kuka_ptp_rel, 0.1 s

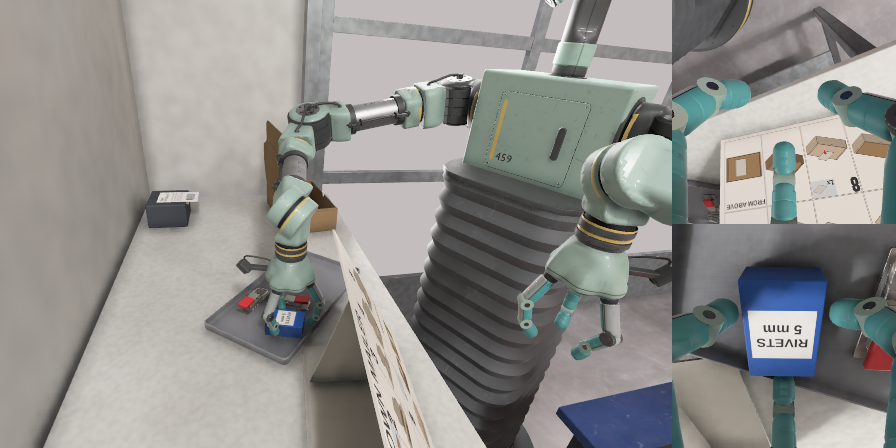R joints 78 32 -101 83 -123 84 13, 543 -195 33, 0 0 -100, -96 -28 0, 69, tips 0 -42 147, 37 21 147, -37 21 147. L joints 81 51 -78 133 -132 120 110, 367 212 201, 0 -1 -100, 35 94 -1, 52, tips 0 34 147, 30 -17 147, -30 -17 147. Torso joints 464. Base. Camera 895 287 549, -62 -65 -44, -75 66 8

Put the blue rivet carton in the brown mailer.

R: GRIP(46.0)
R: SET_thumb({thumb_x 0.0, thumb_y 4.3, thumb_z 0.0})
R: SET_index({index_x -3.8, index_y -2.1, index_z 0.0})
R: SET_middle({middle_x 3.5, middle_y -2.0, middle_z 0.0})
L: GRIP(53.0)
